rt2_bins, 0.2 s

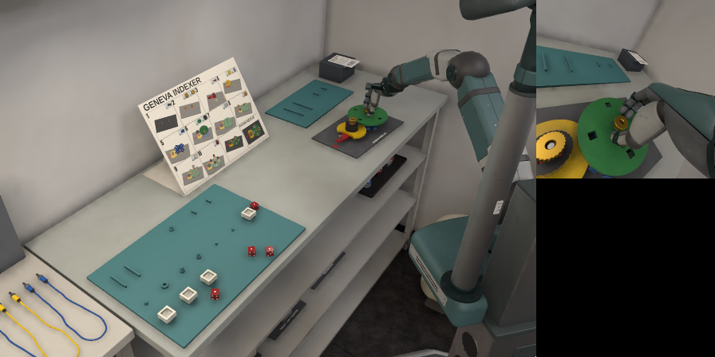R 791 42 68, 13 21 -97, 96 -26 7, 37, tips 15 20 124, 24 73 125, 6 73 126. Base. Camera -690 740 960, 78 -17 -60, -22 -98 -1

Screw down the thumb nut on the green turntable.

0 128 128 128 110 132 147 156 128 128 128 128 128 128 128 128 128 128 128 128
